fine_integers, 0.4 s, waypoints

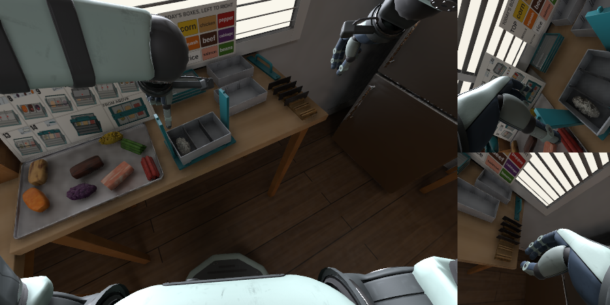R 540 -303 237, 0 0 -100, 99 -10 0, 13, tips 13 27 104, 20 52 105, 5 52 106, -8 34 55. L 485 131 174, -7 16 -99, -94 -35 1, 59, tips 13 10 103, 13 -86 105, 5 -37 62, -8 -34 55. Base. Head -4 55. Camera 124 -7 502, 57 -4 -82, -7 -100 0
54044,-30269,23660,23342,21014,31,1267,1265,2658,10435,1953,5152,10512,532,5217,10581,-814,3396,5550,48538,13074,17378,-24974,17445,2260,5905,1272,1024,10322,1286,-8632,10474,524,-3650,6192,-838,-3389,5496,0,0,0,-652,9650

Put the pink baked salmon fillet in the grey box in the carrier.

54129,-30192,23632,23333,21004,-5,1283,1228,2588,10438,1955,5128,10587,530,5223,10578,-816,3395,5560,47367,16954,15814,-22042,21222,1882,5970,1290,1061,10309,1293,-8858,10386,525,-3674,6126,-838,-3404,5551,19,-19,-1,-652,9650
